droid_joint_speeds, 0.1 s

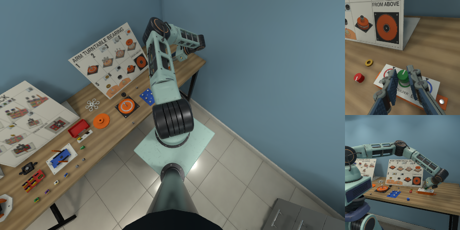R joints 36 85 -56 77 -72 -101 -145, 439 -414 65, 67 42 -61, 53 -85 0, 22. Torso joints 405. Base. Camera -45 92 735, 23 -28 -93, -78 -63 0

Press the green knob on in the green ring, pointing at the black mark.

[0.00, 0.00, 0.00, 0.01, 0.00, 0.00, -0.01, 0.93, 0.000, 0.000, 0.000, 0.00]
